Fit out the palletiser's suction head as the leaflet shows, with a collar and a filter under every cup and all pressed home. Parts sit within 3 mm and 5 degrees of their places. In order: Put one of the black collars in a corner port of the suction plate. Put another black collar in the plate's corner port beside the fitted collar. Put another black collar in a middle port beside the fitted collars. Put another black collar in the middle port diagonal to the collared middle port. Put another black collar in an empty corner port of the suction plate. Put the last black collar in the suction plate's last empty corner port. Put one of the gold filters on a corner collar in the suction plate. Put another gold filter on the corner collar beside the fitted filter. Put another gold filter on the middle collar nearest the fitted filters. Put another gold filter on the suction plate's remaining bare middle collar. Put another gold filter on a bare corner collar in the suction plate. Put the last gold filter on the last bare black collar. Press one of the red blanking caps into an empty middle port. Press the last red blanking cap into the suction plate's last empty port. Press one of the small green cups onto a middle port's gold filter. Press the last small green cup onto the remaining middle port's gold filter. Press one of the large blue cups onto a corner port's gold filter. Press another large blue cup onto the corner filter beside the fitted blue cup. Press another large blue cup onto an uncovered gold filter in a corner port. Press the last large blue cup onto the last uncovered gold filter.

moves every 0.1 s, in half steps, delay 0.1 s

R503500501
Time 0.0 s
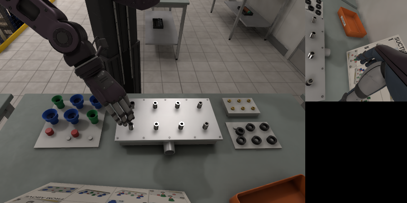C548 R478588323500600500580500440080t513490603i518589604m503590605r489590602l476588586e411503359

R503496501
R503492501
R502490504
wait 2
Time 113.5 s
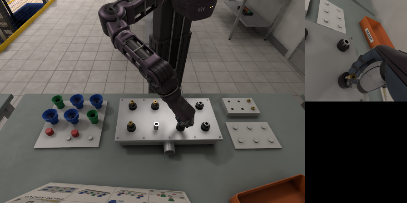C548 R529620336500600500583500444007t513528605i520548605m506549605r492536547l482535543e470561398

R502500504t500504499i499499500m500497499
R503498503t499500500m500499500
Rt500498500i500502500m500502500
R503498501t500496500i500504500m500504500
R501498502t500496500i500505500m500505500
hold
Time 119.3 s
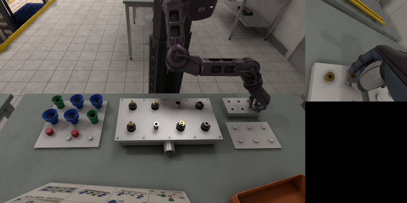C548 R614634367501600500583499445007t513529605i520548605m505549606r492534550l482533545e527593390

R501464502r500501498l500501499
R498462501
R496458500
R481454491
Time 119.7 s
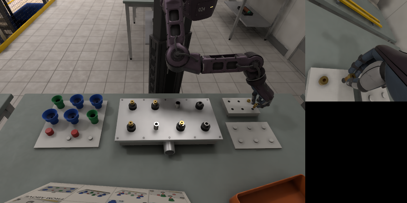C548 R613627367501600500583499445007t513529605i520548605m505549606r492535548l482534544e527590388

R455446478r499501499l500501499
R429446464
R411452457
R400460453
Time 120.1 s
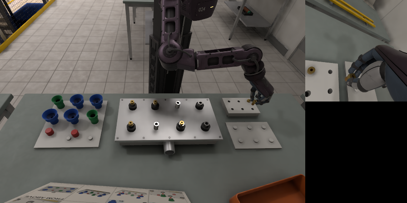C548 R601618360501600500583499445007t513529605i520548605m505549606r491535547l482535543e516585385

R397466452e408456495
R397474450
R397480450
R394486449
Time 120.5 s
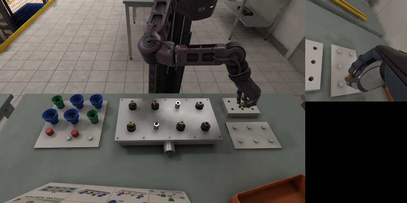C548 R581612350501600500583499445007t513529605i520548605m505549606r491535547l482535543e498577385

R395488446
R398494447
R401500450
R414504459
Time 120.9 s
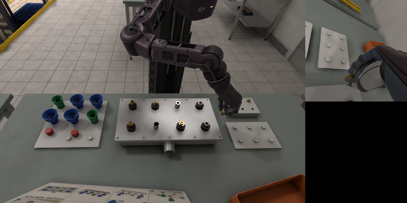C548 R561611340501600500583499445007t513529605i520548605m505549606r491535547l482535543e485570389

R436508469
R461506482
R483504492
R497500499
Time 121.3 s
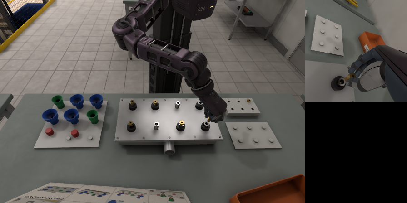C548 R552612335501600500583499445007t513529605i520548605m505549606r491535547l482535543e481568391

hold
hold
R502506505495502504500
R502512510492500506500
R503516512493500503500
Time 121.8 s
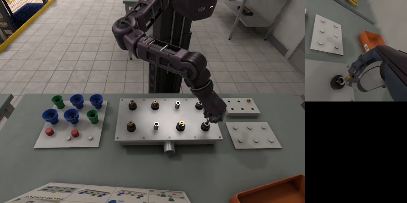C548 R552613336499600498583500444007t513529605i520548605m505549606r491535547l482535543e481569391

R502516505
R502520504
R501522502
R501522502t500511497r500501499
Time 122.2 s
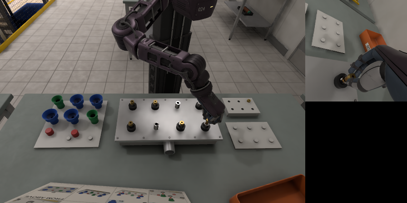C548 R552617336499600496583499445007t513529605i520548605m505549606r491535547l482535543e481570392

R501522502
hold
R502506504
hold
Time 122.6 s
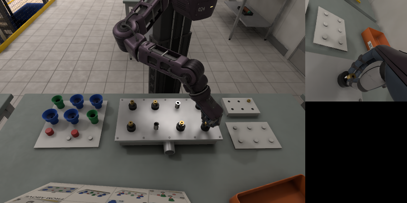C548 R552620336499600496583499445007t512529605i520548605m505549606r491536547l482535543e481571392

hold
R501500502t500505498i499498499m500496498
R501496502t501500500i500501500m500499500
Rt500498500i500502500m500502500
Rt500496500i500504500m500504500
Rt500494499i500507500m500507499r500500501l500500501
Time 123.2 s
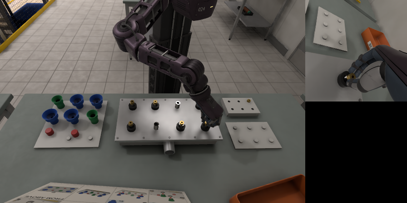C548 R552620336499600496583499445011t512527605i520550605m505551606r491536547l482535543e481571392

Rr500497503l501497503
Rt500498500i500503501m500503500r500498505l500499503
R503496503t500499500i500501500m500501500r500499503l501498503
R507482506r500500502l500499504
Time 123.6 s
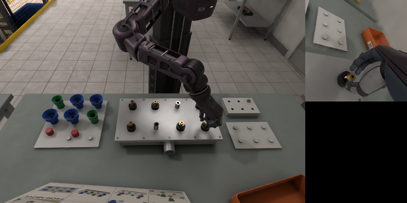C548 R552620336499600496583499445022t512522605i520556606m506557605r492534551l482534546e481571392

R516468511r500501503
R537466525l500500502
R563478542r500500502l500500501
R585498558502500499500l500500501
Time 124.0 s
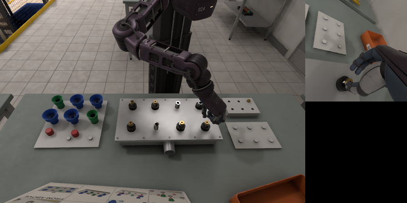C548 R556615339499600496583499445022t512522604i520556605m506557605r492535554l482532549e483571391

R597512566r500500501
R603520568502500499500r500500501e562540486
R605524569502500499500e569542487
R603528570
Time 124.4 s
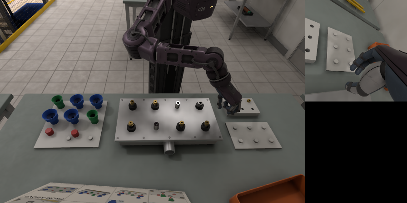C548 R575617351499600497583499445022t512522604i520556605m506557605r492534555l482532550e494579388

R603532570502500499500
R601532569502500499500
R601532569502500499500
R598532568502500499500
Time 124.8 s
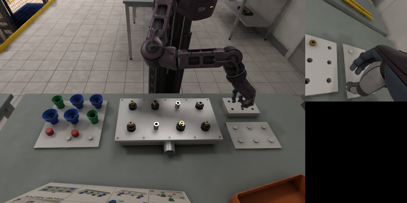C548 R594623364499600499583500444022t512522604i520556605m506557605r492534555l482532550e511588388

R591530562501500497500
R576524552
R554516537
R529508522
